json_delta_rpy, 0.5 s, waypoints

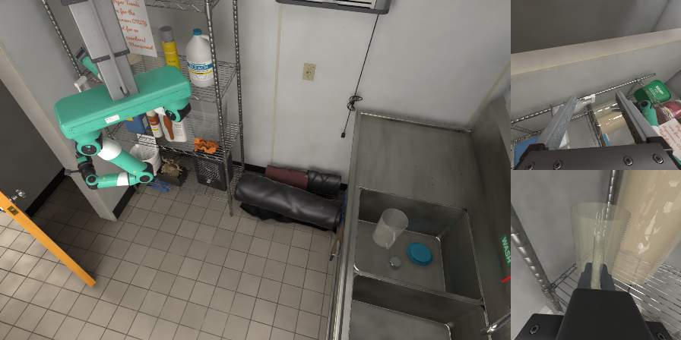R 643 2 1320, 87 -27 -41, -30 -95 0, 14. L 249 288 1111, 93 5 35, -35 -12 93, 71. Base. Camera -1179 110 2222, 54 -34 -77, -53 -85 0

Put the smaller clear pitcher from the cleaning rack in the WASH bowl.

{"right": {"position": {"x": -168.7, "y": 95.6, "z": 18.9}, "rotation": {"roll": -0.2, "pitch": -0.5, "yaw": 0.2}, "grip": 0.00}, "left": {"position": {"x": 0.3, "y": 0.0, "z": 0.1}}}
